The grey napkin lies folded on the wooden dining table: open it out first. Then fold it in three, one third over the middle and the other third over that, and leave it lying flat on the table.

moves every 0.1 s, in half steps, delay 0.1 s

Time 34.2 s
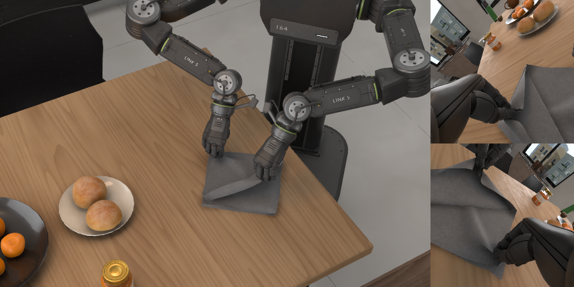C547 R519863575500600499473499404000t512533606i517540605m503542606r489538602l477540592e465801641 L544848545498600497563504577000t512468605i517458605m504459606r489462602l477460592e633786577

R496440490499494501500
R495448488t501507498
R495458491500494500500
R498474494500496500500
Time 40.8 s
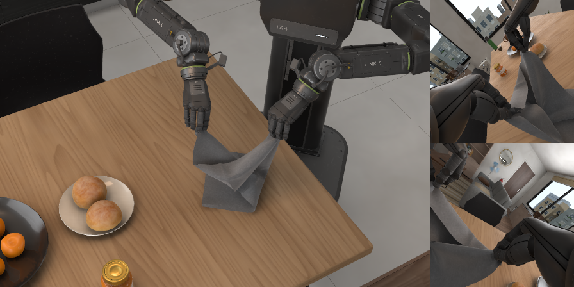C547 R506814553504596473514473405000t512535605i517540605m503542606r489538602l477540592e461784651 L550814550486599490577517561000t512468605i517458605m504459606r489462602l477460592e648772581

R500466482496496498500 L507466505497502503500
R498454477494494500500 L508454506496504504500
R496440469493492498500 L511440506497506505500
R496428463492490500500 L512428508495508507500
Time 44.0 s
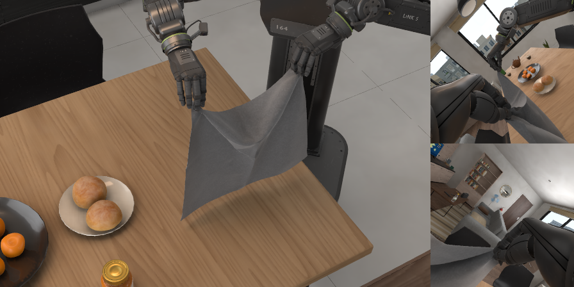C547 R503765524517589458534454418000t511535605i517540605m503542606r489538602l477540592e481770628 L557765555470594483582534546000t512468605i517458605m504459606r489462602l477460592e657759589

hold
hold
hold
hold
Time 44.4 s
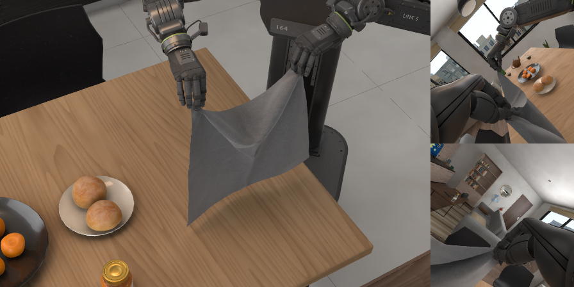C547 R503765524517589458534454418000t511535605i517540605m503542606r489538602l477540592e481770628 L557765555470594483582534546000t512468605i517458605m504459606r489462602l477460592e657759589

hold
hold
hold
hold
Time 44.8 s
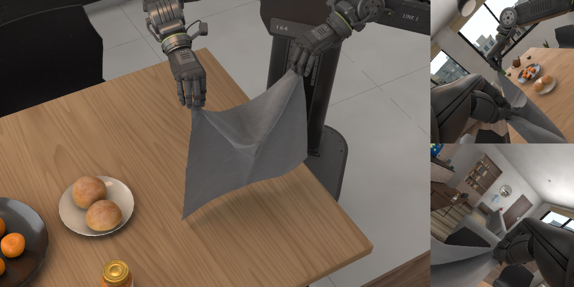C547 R503765524517589458534454418000t511535605i517540605m503542606r489538602l477540592e481770628 L557765555470594483582535546000t512468605i517458605m504459606r489462602l477460592e657759589

hold
hold
hold
hold
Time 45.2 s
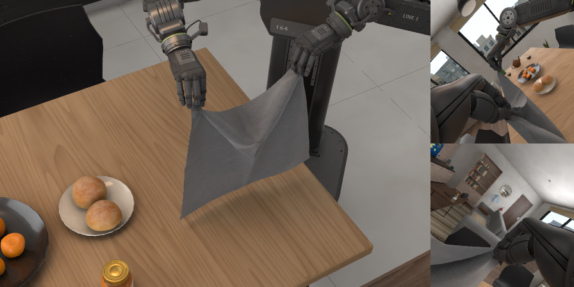C547 R503765524517589458534454418000t511535605i517540605m503542606r489538602l477540592e481770628 L557765555470594483582535546000t512468605i517458605m504459606r489462602l477460592e657759589

hold
hold
hold
hold
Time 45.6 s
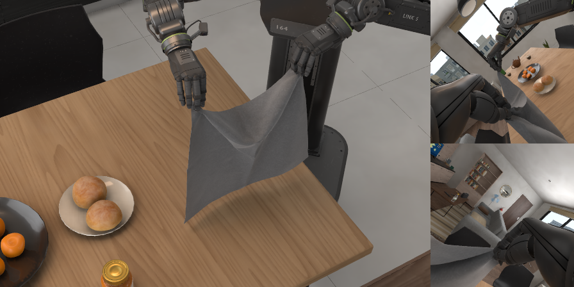C547 R503765524517589458534454418000t511535605i517540605m503542606r489538602l477540592e481770628 L557765555470594483582535546000t512468605i517458605m504459606r489462602l477460592e657759589

hold
hold
hold
hold
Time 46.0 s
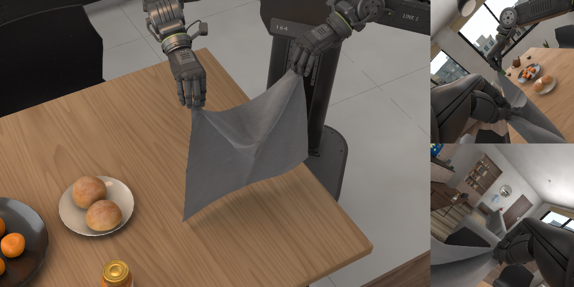C547 R503765524517589458534454418000t511535605i517540605m503542606r489538602l477540592e481770628 L557765555470594483582535546000t512468605i517458605m504459606r489462602l477460592e657759589

hold
hold
hold
hold
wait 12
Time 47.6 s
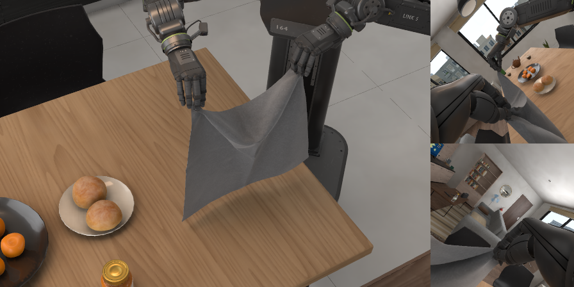C547 R503765524517589458534454418000t511535605i517540605m503542606r489538602l477540592e481770628 L557765555470594483582535546000t512468605i517458605m504459606r489462602l477460592e657759589

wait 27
R491506505497500500500 L503506513499502499500
R480516507495500497500 L507516523499506499500
R462530512492500497500 L510530539500508500500
R454546520 L510544550500510500500e529516506
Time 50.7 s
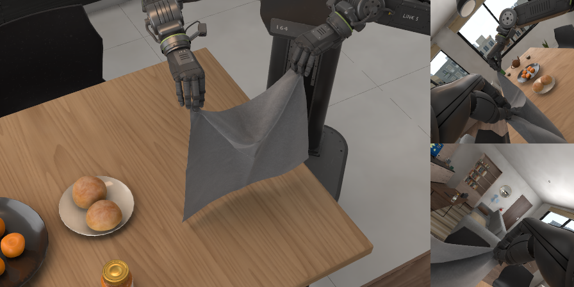C547 R502766525518588457534453418000t511535605i517540605m503542606r489538602l477540592e480771628 L557766556470594483582534545000t512468605i517458605m504459606r489462602l477460592e658760589

R450562537 L498564561503510497500e521514503
R453578553503500500500 L480578568503510495500e506510498
R455586567507500502500 L467588575503510492500
R458590573510498502500e443540575 L460590576503508492500
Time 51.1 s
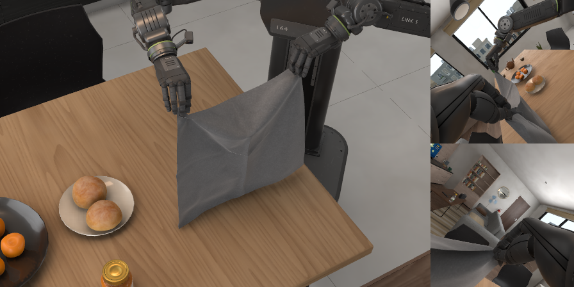C547 R494775529518587454533451419000t511535605i517540605m503542606r489538602l477540592e471778635 L557775564470594485585533541000t512468605i517458605m504459606r489462602l477460592e662762590

R459590577511496503500 L459590580503508492500
R457590578512496505500 L459588580505508493500
R457588581512494505500 L457588581505508493500
R457588581512494505500 L457588581505506493500
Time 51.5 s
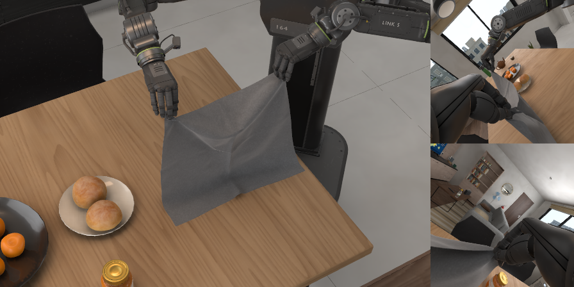C547 R487789540517590459535456417000t511535605i517540605m503542606r489538602l477540592e462784647 L551789576474596488588529538000t512468605i517458605m504459606r489462602l477460592e658763587

R457588578512494505500 L457588578503506492500e439506479
R459590577512494505500 L457590578503506492500e429508480
R459590574512496505500 L459590577505506490500
R459590574512496505500 L462592577505506490500
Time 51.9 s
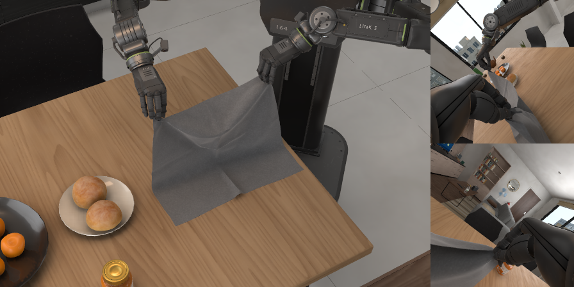C547 R480804553516592465538462416000t511535605i517540605m503542606r489538602l477540592e457790659 L543804589478597491590524536000t512468605i517458605m504459606r489462602l477460592e648764584

R459592574512496505500 L463592576503506489500
R462592574512494505500 L462592577503506489500
R460592573512496505500 L460592576503506489500
R460592573512496505500 L460592576505506490500e401540491
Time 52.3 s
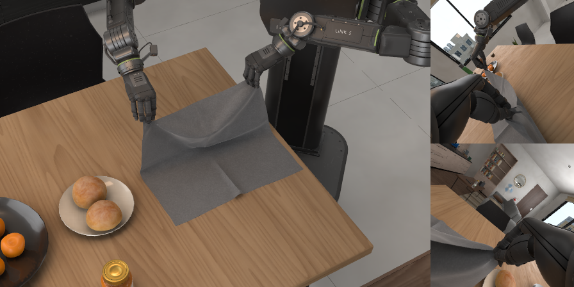C547 R473819565514595471541468415000t511535605i517540605m503542606r489538602l477540592e455795670 L537819601484598494593518533000t512468605i517458605m504459606r489462602l477460592e634768581

R460590573511496506500 L462592574505506490500e400544498
R462588571510496505500 L463588573503506492500e404544503
R465578563510498505500 L468578566503506492500
R470566554508498503500 L474566558502504493500
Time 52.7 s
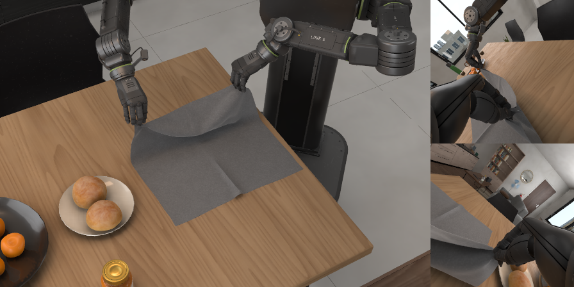C547 R466834576512597477544474414000t511535605i517540605m503542606r489538602l477540592e454797679 L530834613489599497594511531000t512468605i517458605m504459606r489462602l477460592e618774580

R478550541 L480550544
R485536532505498503500 L485536532500502497500
R492520521 L492522521
L497510511501502499500
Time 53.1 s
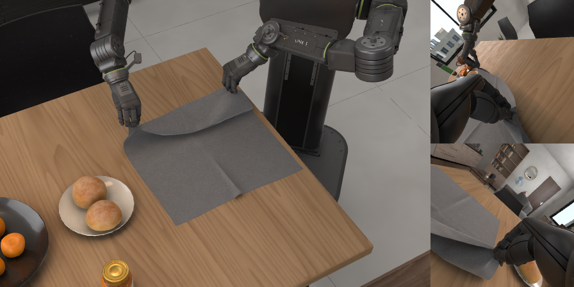C547 R462844584510598481545478413000t511535605i517540605m503542606r489538602l477540592e454798684 L526843620493600498595508529000t512468605i517458605m504459606r489462602l477460592e608780581

hold
hold
hold
hold
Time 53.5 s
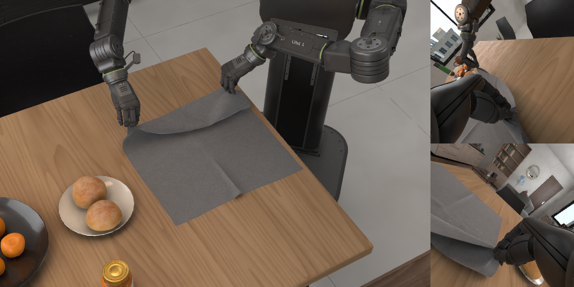C547 R461845585510598482545479413000t511535605i517540605m503542606r489538602l477540592e454798685 L526845622493600498596507528000t512468605i517458605m504459606r489462602l477460592e607781582

hold
R504498499 L503498500
L504498499
hold
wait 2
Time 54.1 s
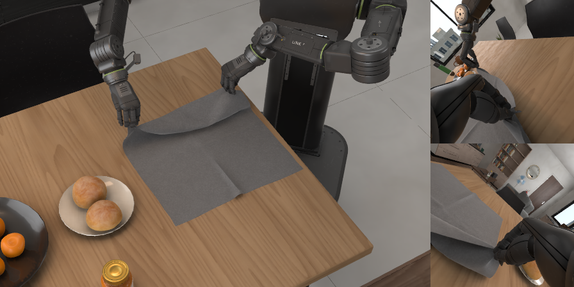C547 R461845585510598482546479413000t511535605i517540605m503542606r489538602l477540592e454798685 L526845621493600498596507528000t512468605i517458605m504459606r489462602l477460592e607781582

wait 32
R500500506496500501500 L500504508
R498504513491500505500 L498508515
R495510521487502509500 L493514525500500497500
R493516531481502512500 L491518532500502497500e470526508
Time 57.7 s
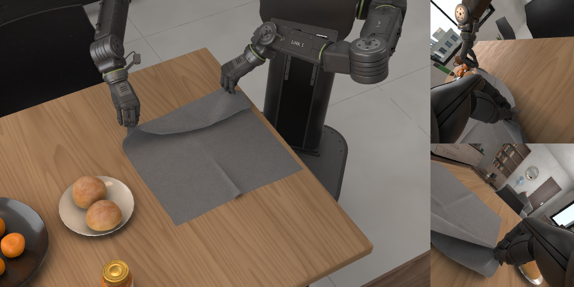C547 R461845586508597479546478414000t511535605i517540605m503542606r489538602l477540592e454797686 L525846623493600498596507528000t512468605i517458605m504459606r489462602l477460592e606782582

R489520536478502514500 L488522540500502497500e467546508
R488522540474500515500 L488524543500502497500e467564508
R489524542474502515500 L486526545500502497500e464572511
R489524542474502515500e505488533 L486528545500502497500e467576514
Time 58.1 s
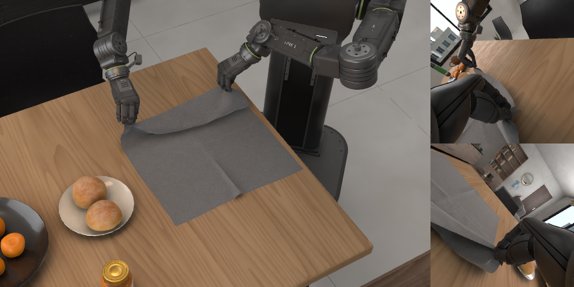C547 R459849591501594467547471417000t511535605i517540605m503542606r489538602l477540592e455797694 L523849629496600499596505527000t512468605i517458605m504459606r489462602l477460592e601787583

R488524543474504515500e512488546 L485528546e469578519
R485524543474504515500 L485528546501504499500e469578522
R485522540475504514500 L486526542e475568520
R485522537479506513500 L488526538e476564524
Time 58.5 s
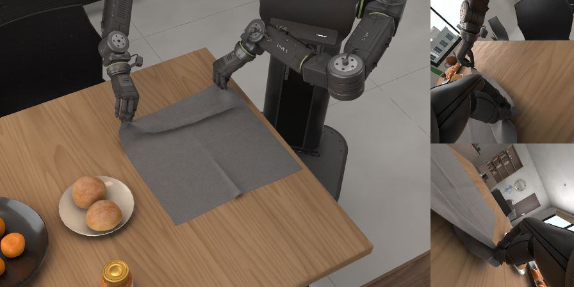C547 R456853598492587452548461421000t511535605i517540605m503542606r489538602l477540592e457794703 L520854636497600499597503526000t512468605i517458605m504459606r489462602l477460592e595802586

R488522532481506512500 L490526533501502499500e480558523
R493522528482504510500 L491532529500502497500e484564525
R497522521483502507500 L491538526500500497500e489570526
R502520514488502505500 L495538521500500497500e493564525
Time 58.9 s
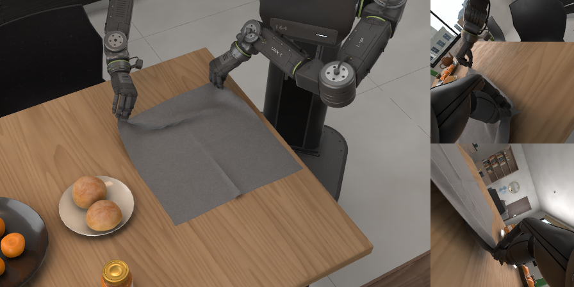C547 R453856602486582445548457424000t511535605i517540605m503542606r489538602l477540592e459798708 L518859641498600500597502525000t512468605i517458605m504459606r489462602l477460592e593809589

R505514509491500502500 L496530514e496550520
R505508506496500501500 L500518508e498530513
Le498516507
L501502501500500500500
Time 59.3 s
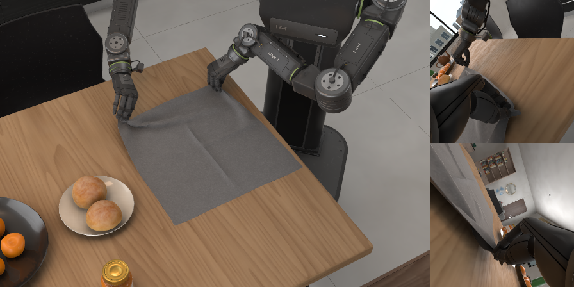C547 R453859603484579441549454426000t511535605i517540605m503542606r489538602l477540592e461805712 L518863643499600500597501525000t512468605i517458605m504459606r489462602l477460592e592818592

R503498500
hold
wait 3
Rt502508497i500498499m501500498r499505501l498505500 Lt502492496i500504498m500499498r499495501l499496500
Rt501495499i500509501m500510500r499514501l497513501 Lt501503498i501493500m500491499r499486501l498488501
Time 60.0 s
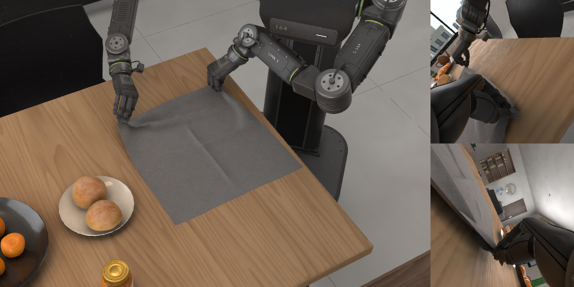C547 R453859603484579441549454426000t511535605i517540605m503542606r489538602l477540592e461805712 L518864643500600500597500525000t512468605i517458605m504459606r489462602l477460592e592819592

Rt501486500i501516501m500514500r499516501l499517500 Lt501511500i500486501m500485500r499484501l499480501
Rt501485500i501515500m500514499r500514500 Lt501513500i500485500m500487500r500486500l501486500
Ri500510500m500508499r501508499 Lt500509501m500491500r501492499l501493499
Rt500496500r501504499l501505499 Ll501497499
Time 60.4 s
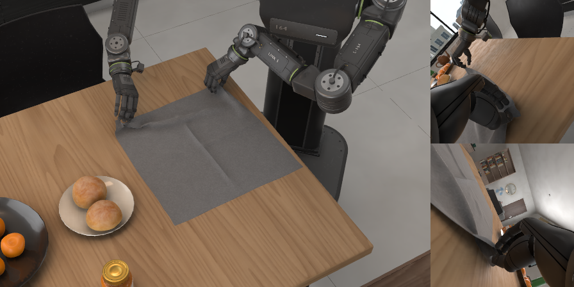C547 R453859603484579441549454426017t512525605i518554606m503555605r488554603l476555592e461805712 L518864643500600500597500525017t512476604i518446606m504446605r488446603l475443593e592819592

Rr501502500 Lt500501500r501498500
Rl501502500
hold
R501496501
R498492504506502500500e500494500 L501496501e500506503
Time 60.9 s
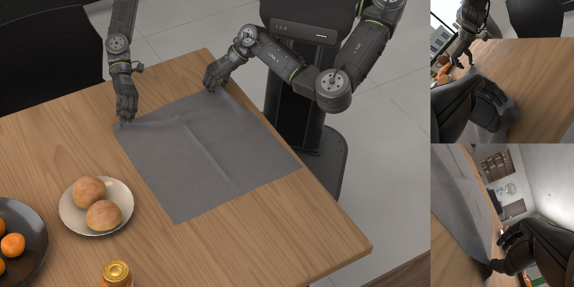C547 R453859603484579441549454426024t512521605i518557606m503558605r490558602l477560592e461805712 L518864643500600500597500525025t513479604i518442605m504442605r490442602l476440592e592819592

R500484506510504499500 L501490501e501512504
R498476507519506497500 L501486501
R498472507524508494500 L504482502
R498474510530514492500 L504482502
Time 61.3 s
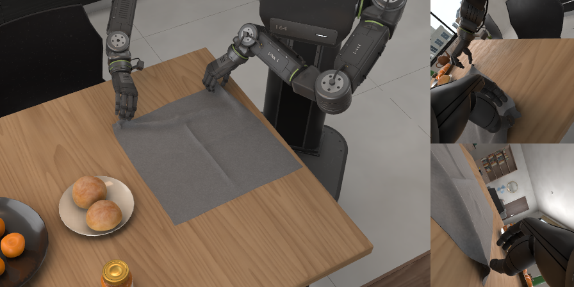C547 R453857604484582445547457423024t512521605i518557606m503558605r490558602l477560592e461802712 L517863643500600500597500525025t513479604i518442605m504442605r490442602l476440592e592820593

R501478510532522491500 L503484500
R504482510532530488500 L501486501
R506484510529536488500 L501488501
R504488510526540487500 L501490501500498500500
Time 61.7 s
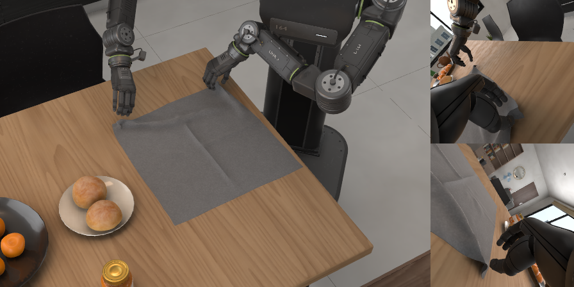C547 R452854606484591461537469412024t512521605i518557606m503558605r490558602l477560592e459792710 L518860643500600500597500525025t513479604i518442605m504442605r490442602l476440592e592819592

R504490510523542487500 L503492500
R502492511521546487500
R502492511518548487500 L503496500
R502492511515550487500 L503496500500498500500
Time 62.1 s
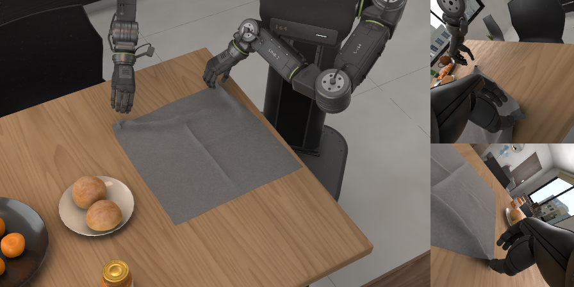C547 R453853608484596479515481403024t512521605i518557606m503558605r490558602l477560592e459786708 L518859643500600500597500526025t513479604i518442605m504442605r490442602l476440592e592819592

R502494511512550487500 Le497488497
R502496511511550488500 L501496501
R502496509508548488500 L501496501
R502498509506548489500
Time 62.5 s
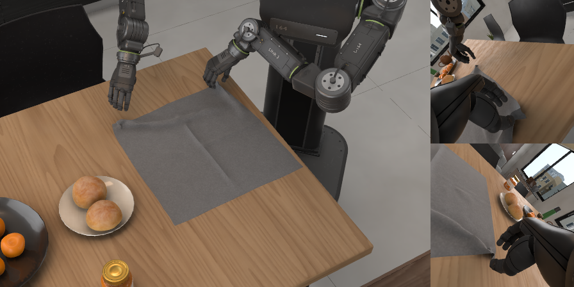C547 R453853610487599490487489401024t512521605i518557606m503558605r490558602l477560592e459787708 L518858643500600500596500527025t513479604i518442605m504442605r490442602l476440592e592818592

R502498509506550489500 L503496500500498500500
R504500510505550490500
R505502509503550489500
R504504507502550490500 L503498503e496494501
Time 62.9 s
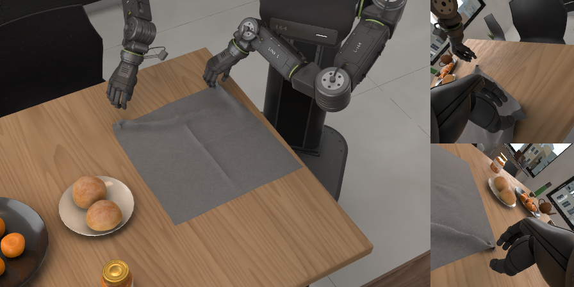C547 R453853612492600497460494408024t512521605i518557606m503558605r490558602l477560592e458788707 L518858643500600500596500527025t513479604i518442605m504442605r490442602l476440592e591817592

R504504507502550490500 Le496490498
R504506507500550492500
R504506507502548493500 L504498502500498500500
R502506506500546494500
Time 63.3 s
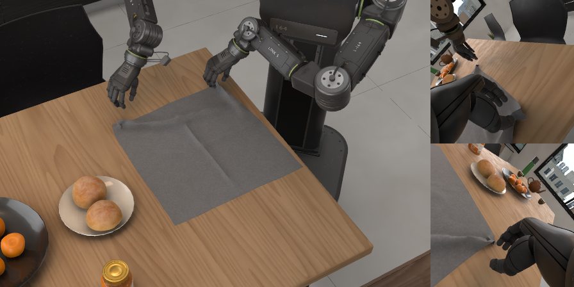C547 R454854613498600499437498423024t512521605i518557606m503558605r490558602l477560592e457790704 L518858643500600500596500528025t513479604i518442605m504442605r490442602l476440592e591816592

R502506506500540497500
R503506503500534500500 L501498501
R503504503500528500500
hold
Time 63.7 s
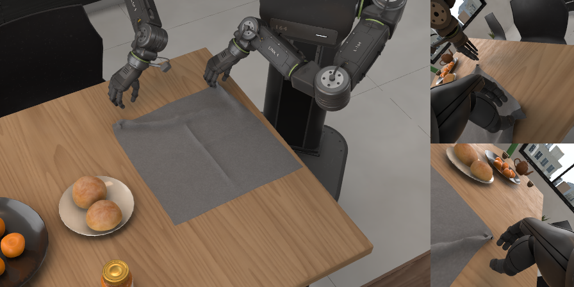C547 R454855614500600500420500440024t512521605i518557606m503558605r490558602l477560592e456793700 L518858643500600500596500528025t513479604i518442605m504442605r490442602l476440592e591816592

hold
hold
hold
hold
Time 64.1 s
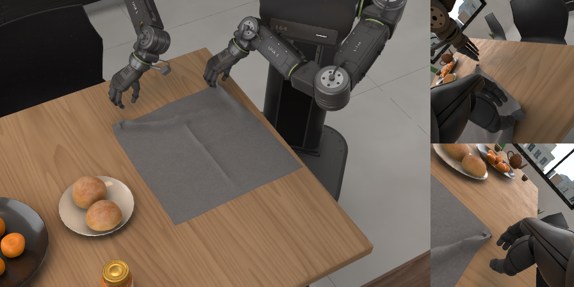C547 R454855614500600500416500446024t512521605i518557606m503558605r490558602l477560592e456794699 L518858643500600500596500529025t513479604i518442605m504442605r490442602l476440592e591816592

R497500487500502500500t500503500i500498500r500498500l500498500 L501500501t500498500i500502500m500502500r500504500l500504500
R490502474500504500500t501507498i500496499m500499500 L500502503t500495499m500501500
R484508458500506500500t500501500i500499500l500499500 L498506504t500498500m500502500r500502500l501502500
R480516451m500498500 L498512504t500499500m500501500r500501500l501501500
R480528454500504500500 L500522506t500495499i500503499m500502499
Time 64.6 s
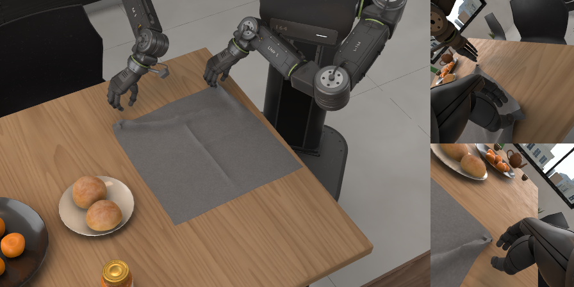C547 R452856610500600500415500448019t513524604i518555605m503558605r490557602l477558592e455797693 L517858643500600500596500528020t513476604i518444605m504444605r490445602l477443592e590816592

R485538465 L500528506t500501500i500501500m499500500
R491540478 L501532504t500497500i500502500m500501500e505532512
R498538489 L500530503t500501501i500500501e508538512
R500528494 L501522501t500498500i500501500e509538510
